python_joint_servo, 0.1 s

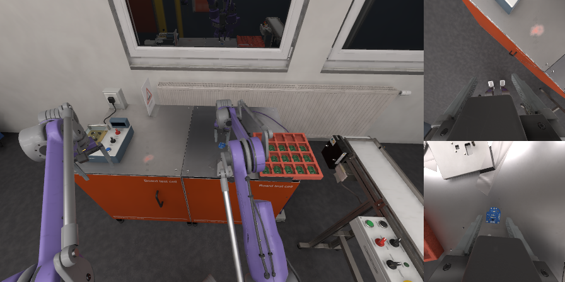R joints 36 53 103 5 83 -154, 503 -579 37, 0 0 -100, 89 45 0, 54. L joints -17 41 75 -3 81 17, 587 -10 227, 0 0 -100, 0 -100 0, 80. Torso joints 255. Camera 18 -54 791, 51 -47 -73, -68 -73 0
right.servo_j([0.631, 0.920, 1.790, 0.094, 1.443, -2.679])
right.gripper.move(0.054)
left.servo_j([-0.300, 0.713, 1.315, -0.048, 1.417, 0.304])
left.gripper.move(0.080)
torso.move(0.255)

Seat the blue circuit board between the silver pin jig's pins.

right.servo_j([0.631, 0.925, 1.798, 0.095, 1.443, -2.679])
